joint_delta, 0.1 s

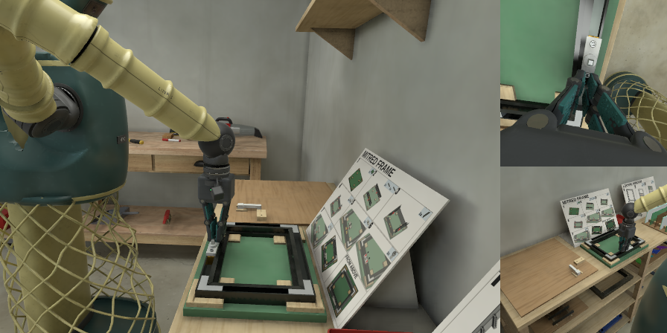R joints 137 50 24 118 -74 -55 -43, 635 -351 931, 0 -1 -100, -100 2 0, 8. Torso joints 654. Camera 814 -1078 1294, -13 96 -25, 99 14 3

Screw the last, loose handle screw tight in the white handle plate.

R509475477489522525750497
